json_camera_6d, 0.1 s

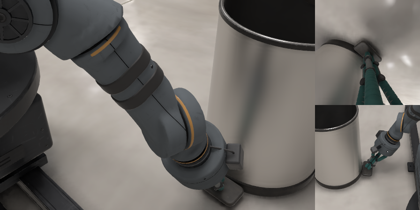R 117 150 722, 34 43 84, -59 79 -17, 2. Camera 611, 0 -77 -64
{"arm": {"position": [0.117, 0.150, 0.722], "rotation": [0.732, 0.440, -0.520, -0.592, 0.789, -0.166], "gripper": 0.002}}

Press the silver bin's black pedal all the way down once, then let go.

{"arm": {"position": [0.116, 0.158, 0.728], "rotation": [0.732, 0.439, -0.521, -0.594, 0.786, -0.172], "gripper": 0.000}}
